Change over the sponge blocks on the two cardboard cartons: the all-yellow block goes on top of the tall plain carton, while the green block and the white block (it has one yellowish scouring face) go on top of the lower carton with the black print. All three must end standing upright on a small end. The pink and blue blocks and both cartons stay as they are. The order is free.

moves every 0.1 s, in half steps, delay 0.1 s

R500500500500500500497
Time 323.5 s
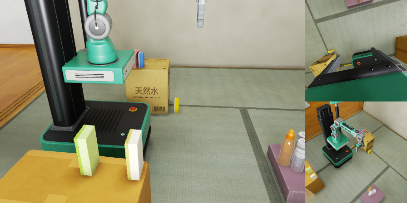C528 R554563561500600500487500401110e462486556

R502502487500502500500
R506504469498504499490
R509508440499510497500
R513512411498516495487
R513516389497524492500
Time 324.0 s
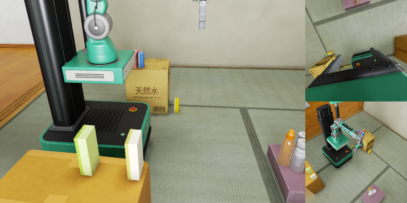C528 R556564552501600500482500402100e462486555

R513518375495528491497
R507518368494532490500
R502518364492534489497
R494518367492534489500
R488518366491534491496
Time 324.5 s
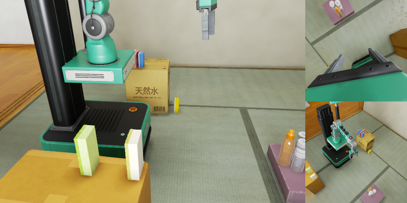C528 R558569520508599495456499410091e463487549

R480518364489536490500
R474518368489536490497
R466518367489538490500
R461518371489536490496
R453518376488536492500
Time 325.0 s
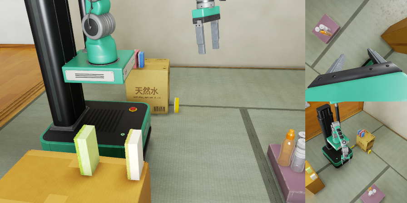C528 R551574485513598484430498429080e463489542

R446518375488538492497
R443518378488538492500
R436516379486538493497
R430516385487536494500
R425518387487536494500
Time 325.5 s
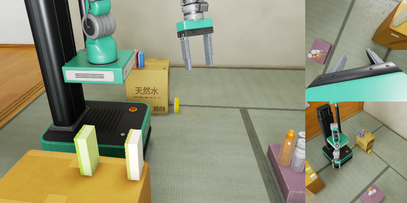C528 R536578453512595471410497456074e462490535

R420518389486536496500
R417516390486536496500
R415516395486534496500
R410518395486534496503
R408518399487532498500
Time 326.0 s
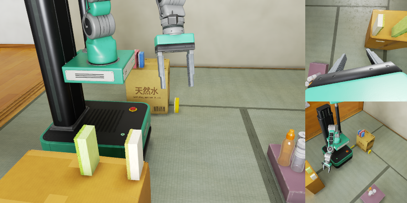C528 R515583425505591459401499486074e461493526

R406518400487532498500
R410516411487528498500
R415514418489522499495
R432512433493514501500
R452508451496508500500
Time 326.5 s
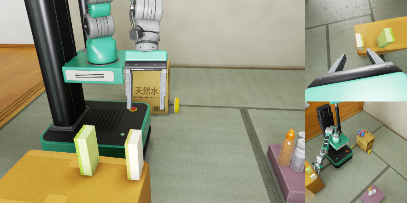C528 R492587402495587451400500510077e460498516

R473504472497504501505
hold
hold
hold
hold
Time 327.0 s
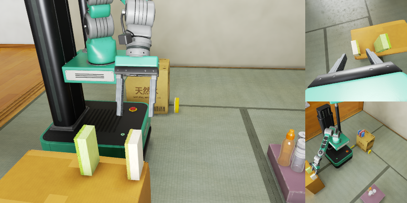C528 R487588397494587450401500512072e459501512

hold
R498516490
R497536479500500500492
R496564463
R494576453498502499485
R492582452
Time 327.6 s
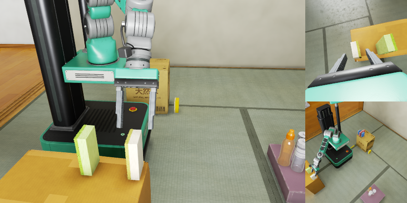C528 R487597391493587451401500512066e460505507

R494570457498500499493
R496552467
R497534479
R498516490
hold
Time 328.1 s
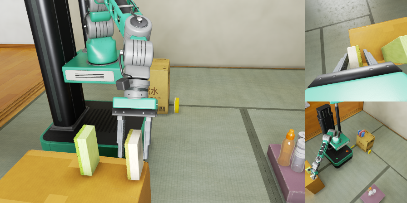C528 R485612383493587450401500513054e462517497

R501500498500500500500
R501500498500500500471
R500500500
hold
hold
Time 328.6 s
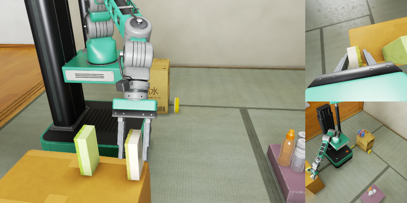C528 R485612383494586450401500513047e462517497

hold
hold
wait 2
R500498500500500500497
R502488505
R501476512
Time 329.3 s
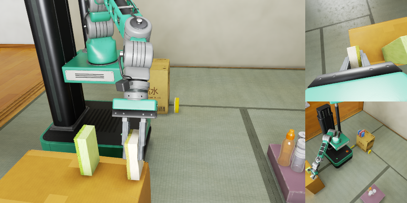C528 R485612383494586450401500513028e462517497

R502460519
R502454523
R503458521
R501470516
R501484507
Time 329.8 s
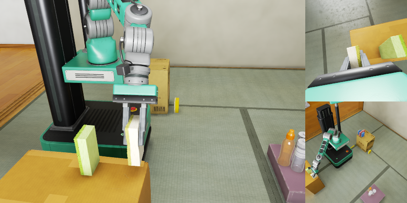C528 R486603387494586450401500513028e461510502

hold
hold
hold
R508502520500498500500
R518504542500494500500
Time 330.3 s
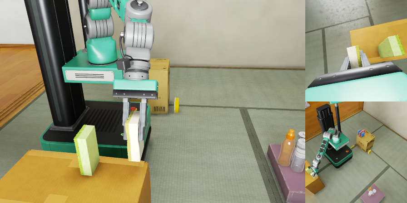C528 R486601388494586450401500513028e461509503

R529504569500486500500
R538508589502480501500
R548510609502474501500
R553512616501470498500
R555514623501468498500
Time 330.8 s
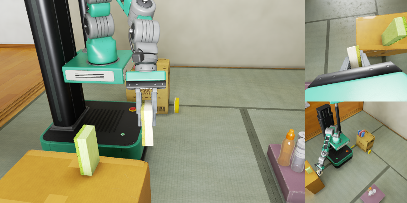C528 R496603410502586450400500496028e459500515

R555514623502466501500
R556514624502466501500
R555512626503466499500
R555512626503464499500
R555512623502464501500
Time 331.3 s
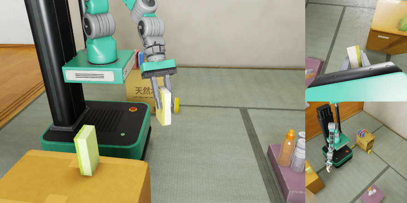C528 R510606442517586452406500467028e455492533

R556514624502464501500
R556514624502462501500
R555512626503462499500
R555512626501462498500
R555512626501462498500
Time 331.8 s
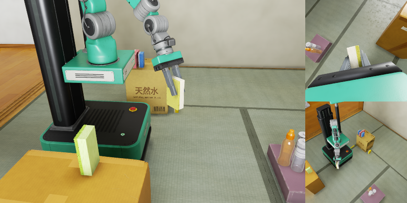C528 R524609475531586460422500438028e450489545

R554512625502462501500
R555512628502462501500
R553514627502462501500
R548512627503462499500
R547512629503460499500
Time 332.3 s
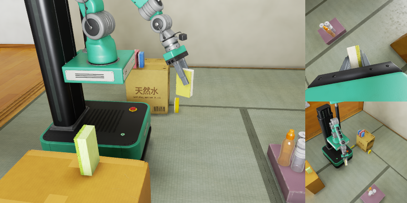C528 R537613507542587473446499416028e448488551

R542512631501460498500
R535512632500460500500
R528512637502460501500
R522512636502460501500
R512512638503460499500
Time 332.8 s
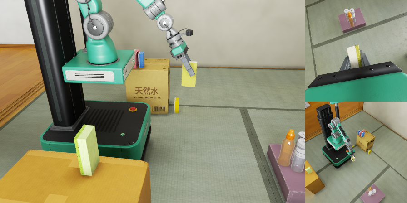C528 R547616542548587489479499402028e450489554

R502512636503460499500
R491512635503460499500
R486512637502460501500
R480512636500462500500
R474512634500462500500
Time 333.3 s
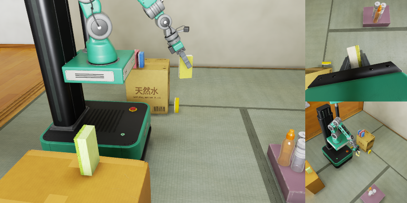C528 R545619578549587506514499401028e452490558

R467512635503460499500
R463512633502460501500
R460512631502462501500
R459512633502462501500
R458512631502462501500
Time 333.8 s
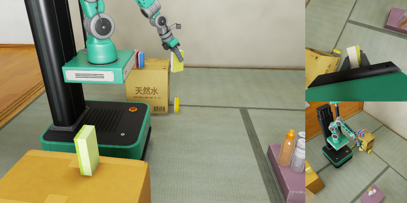C528 R536623612544587522546499411028e455491565

R458512631502462501500
R459512629502462501500
R460512631502462501500
R459512629502462501500
R458512631503462499500
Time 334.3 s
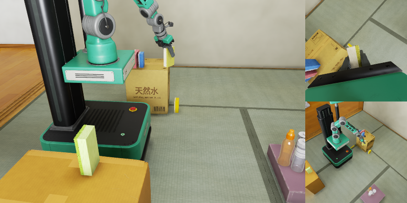C528 R525626646534587536573500432028e459495576

R458512631503464499500
R459512629502466501500
R459510629502466501500
R459510629502464501500
R459512629502466501500
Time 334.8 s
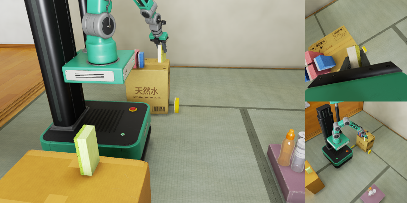C528 R514629680521587545591500458028e463503592

R460512627502468501500
R458510626503468499500
R461512621503472499500
R467520608502478501500
R476530584500488500500
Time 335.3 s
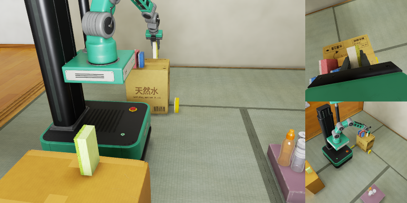C528 R502632712508587549599500484028e465517608

R486544553503494499500
R494552531503498499500
R501550512
R502536505
R502518501
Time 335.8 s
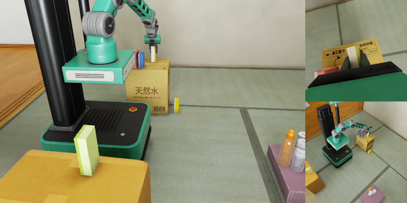C528 R499644722506587549599500489028e466532618

R503506499
hold
hold
R500500500500500500521
hold
hold
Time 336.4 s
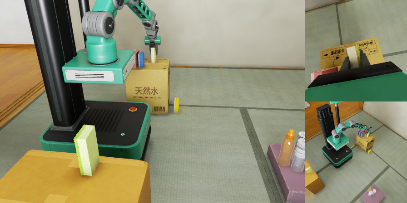C528 R499645722506587550599500489028e467533618

hold
hold
hold
R500496500
R500482500
R500460500500500500505
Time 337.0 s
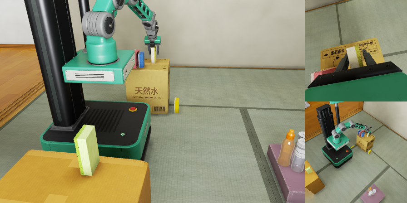C528 R499645722506587549599500489049e467533618

R502432501
R501414498
R504410495
R510420487502500501505
R525444470506500501500
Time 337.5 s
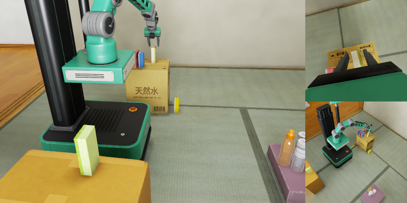C528 R500628722506586550599500489054e465523614

R538462452513500500505
R552480436523498498500
R563488428530498497506
R565506424533498496500
R559524431535498497504
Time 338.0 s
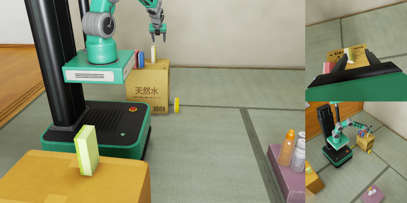C528 R511619709507577563599500489067e469512601

R554550437532498498500
R550568442529498498503
R546576444528500498500
R546578444528500498500
R545578446526498497500
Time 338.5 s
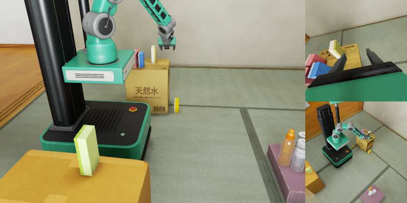C528 R525631693508558581600500490074e484522593

R545578446525498499500
R544582445522500500500
R540584448519500498500
R531594457512500497500
R523600469
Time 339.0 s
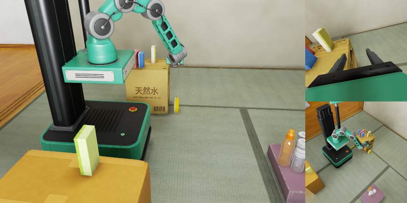C528 R536652679508540591600500492074e500551584

R517598477
R516592481
R511570485
R506550492
R504526495
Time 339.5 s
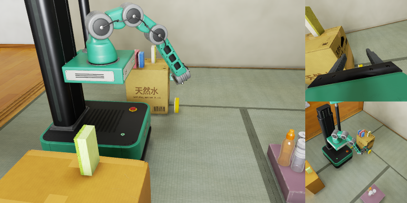C528 R541675673508538592600500492074e502577579

hold
hold
hold
hold
R500506500e502508501
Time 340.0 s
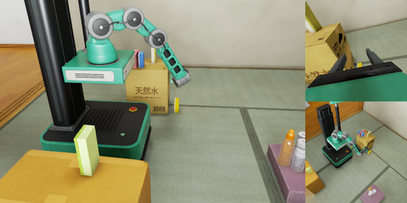C528 R542679672508538592600499491074e502581579

R500518500e502520501
R500530500e502532501
R500540500e500542500
R500550500e500552500
R500560500e498562499
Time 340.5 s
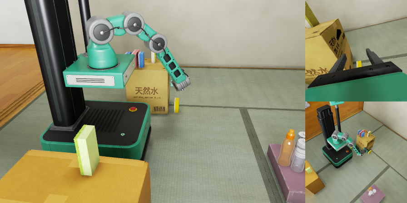C528 R542686672508538592600500491074e502587579

R500556500e498560499
R498550499e500552500
R500542500e502544501
R500542500e502544501
R500544500e500546500
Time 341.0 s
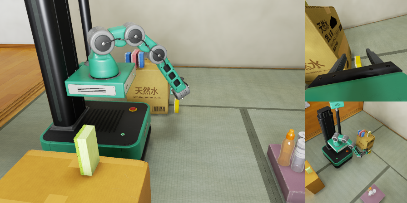C528 R542699672508538592600500491074e502601579

R500544500e500546500
R500540500e502540501
R500538500e502538501
R500538500e502538501
R500540500e500542500
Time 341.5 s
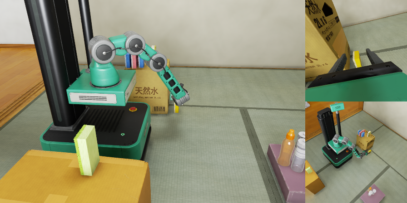C528 R542710672508538592600499491074e502612579

R500538500e500540500
R500536500e500538500
R498536499e500536500
R500530500e502530501
R500518500e504518500
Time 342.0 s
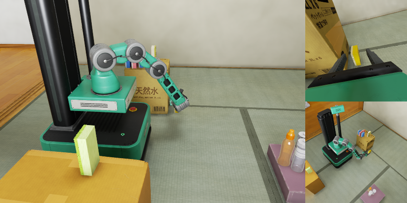C528 R541720672508538592600500491074e502622579

hold
hold
Re502502501
R500502500e503502499
hold
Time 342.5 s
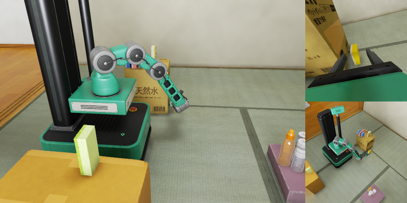C528 R542722672508538592600499491074e502624579

R499504506
R499512517
R497524534502502501492
R497536554
R497542563500502500485
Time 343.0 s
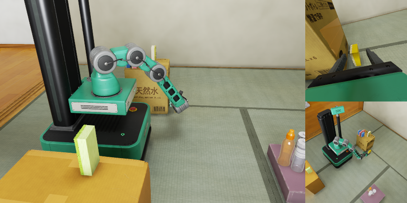C528 R541725677508537592600500491074e501627581

R498540561
R500534551500502500483
R501526536
R500518524
hold
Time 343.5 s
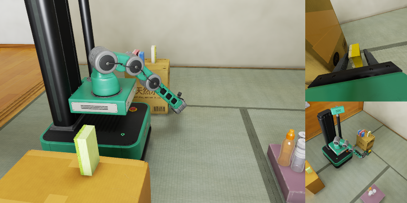C528 R541734690509537592600500491057e493643586

R501502503
hold
R500500500500500500471
hold
hold
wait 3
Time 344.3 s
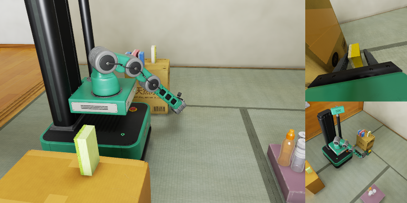C528 R541734691509537592600500490051e492645586

hold
hold
hold
hold
R501496498
R499486493
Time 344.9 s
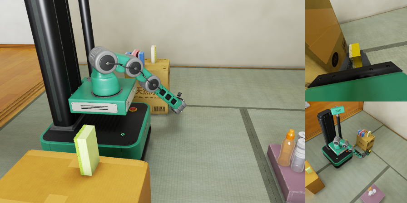C528 R541734691509537592600500490029e492645586

R500472487
R498458481
R499452479
R498460481
R497474488
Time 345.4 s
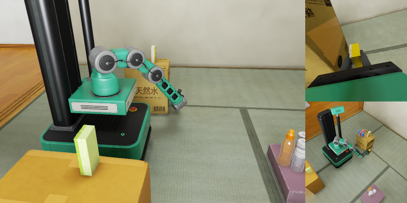C528 R541725687510537592599500490029e497632587

R498488495
R501496498
hold
hold
R501488483500502500500
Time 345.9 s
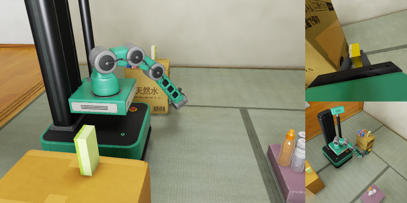C528 R540723686509537592600500490029e499627587

R502474463500506500500
R507458439500512500500
R507446419500516500500
R510432403500524500500
R510428394500528500500
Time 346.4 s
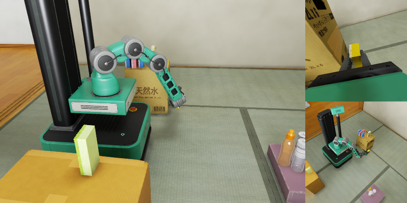C528 R542713671519537591598500480029e502614582

R512426391500530500500
R513424389500532500500
R513426389500532500500
R511426388502532501500
R511426388502532501500
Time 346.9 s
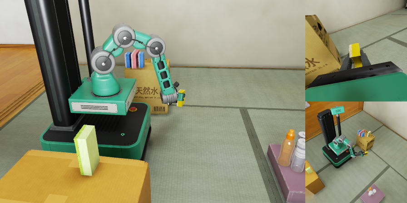C528 R545694642543538582589500453029e500588568

R511426388500534500500
R513428384500536500500
R514430383501536498500
R514436376501538498500
R514444372500540500500
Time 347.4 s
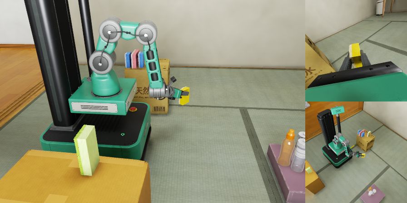C528 R547675612566538565570500429029e492569553

R511452368502540501500
R512454366501542498500
R512454366500542500500
R511454366500542500500
R507452364500544500500
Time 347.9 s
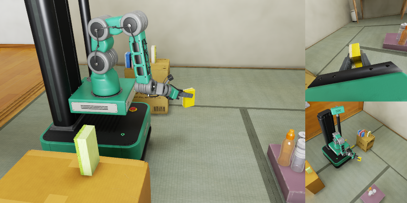C528 R550663578585538538541500409029e479555541

R504454365500544500500
R500454365498544499500
R494454362498544499500
R487454363500544500500
R480454364500544500500
